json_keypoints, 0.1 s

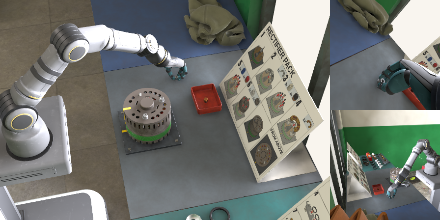R 585 200 13, 0 0 -100, 100 3 0, 6, tips 12 31 104, 20 50 105, 5 49 105. Base. Camera 315 -1001 1279, 12 64 -76, 98 -21 -2
{"arm": {"points": [585.9, 199.3, 132.7, 572.3, 199.3, 12.8, 598.6, 200.1, 12.7], "thumb": [12.4, 30.7, 103.8], "index": [19.8, 49.8, 105.4], "middle": [4.7, 49.3, 105.2]}, "base": [0.0, 0.0, 0.000]}

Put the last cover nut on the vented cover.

{"arm": {"points": [585.8, 199.2, 137.5, 575.3, 199.2, 17.5, 595.3, 199.9, 17.4], "thumb": [14.6, 43.9, 98.7], "index": [18.1, 40.7, 102.2], "middle": [5.2, 42.1, 101.5]}}
